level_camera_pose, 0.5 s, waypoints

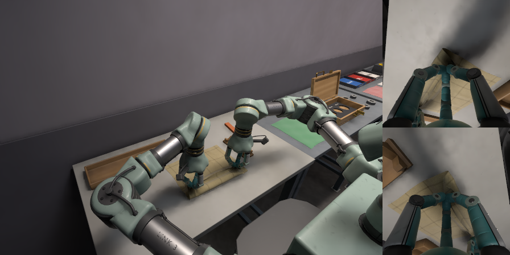R 193 578 616, 0 100 0, -47 0 -88, 0, tips 0 -9 144, 4 2 142, -6 4 144. L 20 576 510, 1 100 0, -100 1 -4, 0, tips 0 8 145, 5 -3 144, -7 -5 145. Base. Camera 618, 1 55 83, 100 -2 0
R548644404500600500453500412000t500500500i500500500m500500500 L505644377501600500400501496000t500500500i500500500m500500500 B500500500

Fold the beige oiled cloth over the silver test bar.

R547646406t500506497i495498497m508494495 L504646379500600500400500496000t500495498i495503497m506504497
